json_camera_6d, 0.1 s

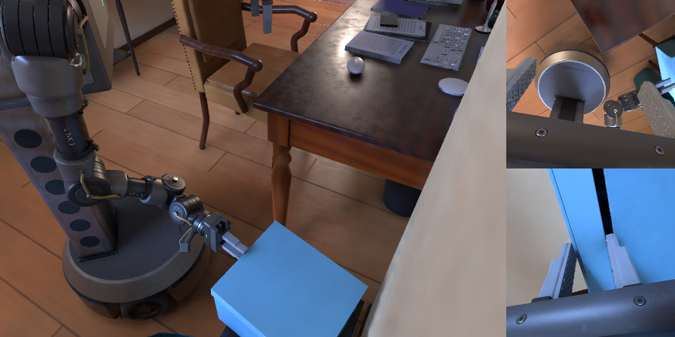R -28 223 944, 78 51 -37, -7 66 75, 34. L 21 -397 957, 3 72 69, 25 67 -70, 110. Camera 1360, -3 -72 -69
{"right": {"position": [-0.028, 0.223, 0.944], "rotation": [-0.625, 0.555, -0.549, -0.072, 0.659, 0.749], "gripper": 0.034}, "left": {"position": [0.021, -0.397, 0.957], "rotation": [0.967, -0.198, 0.160, 0.253, 0.666, -0.702], "gripper": 0.110}}

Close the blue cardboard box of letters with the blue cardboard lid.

{"right": {"position": [-0.029, 0.233, 0.957], "rotation": [-0.625, 0.555, -0.548, -0.032, 0.683, 0.729], "gripper": 0.031}, "left": {"position": [0.021, -0.397, 0.957], "rotation": [0.967, -0.198, 0.161, 0.253, 0.665, -0.702], "gripper": 0.110}}
